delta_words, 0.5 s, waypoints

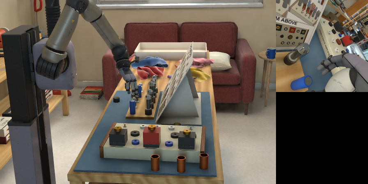R -45 604 1802, 0 100 0, 39 0 -92, 42, tips 12 12 104, 20 67 105, 5 66 105, -9 34 55. Base. Camera 718, -1 31 95, 100 3 0

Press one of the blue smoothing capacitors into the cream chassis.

R right 2 down 24 near 3 tipaway 0t500500500i501501500m500500500r500500500 B500500500
